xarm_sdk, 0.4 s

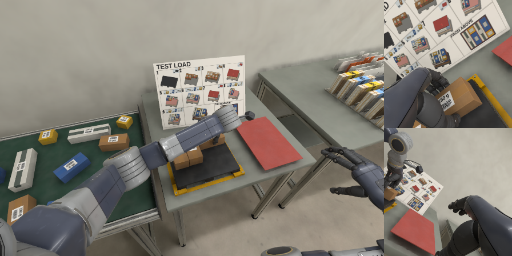R 431 -359 171, 64 30 -71, 64 30 71, 96, tips 15 -12 123, 21 106 124, 4 106 125, -13 107 122, -28 104 102. L 610 -11 74, 0 0 -100, -92 -40 0, 49, tips 15 -15 124, 21 -79 125, 4 -79 125, -13 -79 122, -28 -75 109. Base. Camera 114 9 642, 68 9 -73, 12 -99 0
right.set_servo_cartesian([431.0, -358.9, 171.2, 135.0, 0.0, 115.2])
right.set_gripper_position(850)
right.move_thumb(15.0, -12.0, 123.1)
right.move_index(21.1, 105.7, 124.2)
right.move_middle(4.0, 106.2, 125.3)
right.move_ring(-12.5, 106.7, 121.6)
right.move_little(-28.1, 104.4, 102.2)
left.set_servo_cartesian([610.4, -10.6, 73.6, -179.8, 0.2, -66.4])
left.set_gripper_position(436)
left.move_thumb(15.1, -14.8, 124.2)
left.move_index(21.2, -79.1, 125.0)
left.move_middle(3.8, -79.0, 125.2)
left.move_ring(-13.1, -79.2, 121.7)
left.move_little(-27.8, -75.2, 109.0)
base.move(0.0, 0.0, 0.0)

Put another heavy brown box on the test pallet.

right.set_servo_cartesian([430.8, -359.0, 171.3, 135.0, 0.1, 115.2])
right.move_thumb(14.9, -11.9, 123.1)
right.move_index(21.1, 105.6, 124.2)
right.move_middle(3.9, 106.2, 125.3)
right.move_ring(-12.6, 106.7, 121.6)
left.set_servo_cartesian([610.0, -11.1, 71.4, -179.8, 0.3, -66.4])
left.set_gripper_position(306)
left.move_thumb(15.2, -21.8, 124.2)
left.move_index(21.2, -76.1, 125.0)
left.move_middle(3.8, -76.0, 125.2)
left.move_ring(-13.1, -78.2, 121.7)
left.move_little(-27.8, -75.7, 109.0)
